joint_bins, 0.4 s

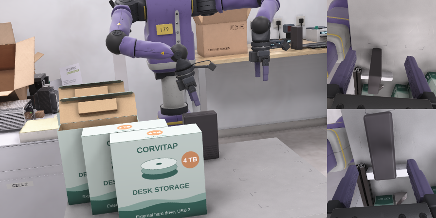R joints 66 19 -94 93 68 -65 -13, 310 38 226, 0 26 -97, 100 0 0, 68. L joints 102 71 -123 107 -93 67 -55, 310 287 289, 0 0 -100, 100 0 0, 68. Torso joints 532. Camera 1716 -223 580, -96 10 -26, 12 99 -8

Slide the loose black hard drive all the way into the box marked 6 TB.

108 109 121 85 119 149 111 255 128 128 128 128 128 128 128 255 128
